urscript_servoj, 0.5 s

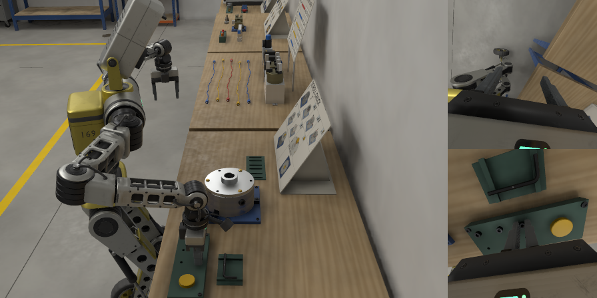R joints 83 121 -97 119 87 -77 15, 195 -517 39, 0 0 -100, -29 -96 0, 12. L joints 126 102 -102 140 -77 110 -54, 234 358 165, 0 0 -100, 100 -7 0, 80. Torso joints 407. Base. Camera 51 -1472 912, 20 85 -48, 97 -24 -2
servoj([1.4482, 2.1085, -1.6940, 2.0724, 1.5168, -1.3402, 0.2590]) # right
rq_move(228) # right
servoj([2.1925, 1.7889, -1.7888, 2.4371, -1.3497, 1.9202, -0.9345]) # left
rq_move(69) # left
set_torso([0.407])
set_base([0.000, 0.000, 0.0000])

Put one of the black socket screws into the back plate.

servoj([1.4476, 2.1170, -1.6544, 2.0786, 1.5362, -1.3746, 0.2540]) # right
rq_move(255) # right
set_base([0.000, 0.000, -0.0004])
